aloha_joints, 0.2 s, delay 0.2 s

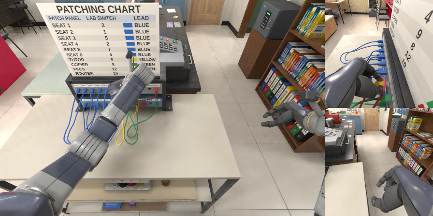R joints 77 36 -41 114 47 -91 34, 457 -368 1061, 28 45 -85, 85 -53 0, 15, tips 15 26 124, 15 68 126, 6 43 74, -10 40 66, -21 39 60. L joints -2 58 -34 52 -19 -101 137, 683 200 1001, 60 9 -80, 26 -96 9, 1, tips 10 -36 125, 16 -58 126, 7 -46 63, -10 -44 56, -22 -42 51. Torso joints 632. Base. Head 0 47. Camera 112 -1 1493, 68 0 -73, 0 -100 0
[-0.027, 1.016, -0.585, 0.909, -0.325, -1.755, 2.388, 0.01, 0.010, -0.036, 0.125, 0.016, -0.058, 0.126, 0.007, -0.046, 0.063, -0.010, -0.044, 0.056, -0.022, -0.042, 0.051, 1.340, 0.620, -0.719, 1.987, 0.828, -1.583, 0.587, 0.16, 0.015, 0.026, 0.124, 0.015, 0.068, 0.126, 0.006, 0.043, 0.074, -0.010, 0.040, 0.066, -0.021, 0.039, 0.060, 0.632, 0.000, 0.000, 0.000, -0.001, 0.820]

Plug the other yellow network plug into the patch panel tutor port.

[-0.030, 1.020, -0.584, 0.900, -0.324, -1.748, 2.390, 0.00, 0.018, -0.067, 0.112, 0.021, -0.028, 0.112, 0.007, -0.046, 0.062, -0.010, -0.044, 0.056, -0.021, -0.042, 0.051, 1.339, 0.621, -0.720, 1.985, 0.828, -1.582, 0.587, 0.16, 0.015, 0.025, 0.124, 0.015, 0.068, 0.126, 0.006, 0.044, 0.074, -0.010, 0.040, 0.066, -0.021, 0.039, 0.059, 0.632, 0.000, 0.000, 0.000, -0.004, 0.819]
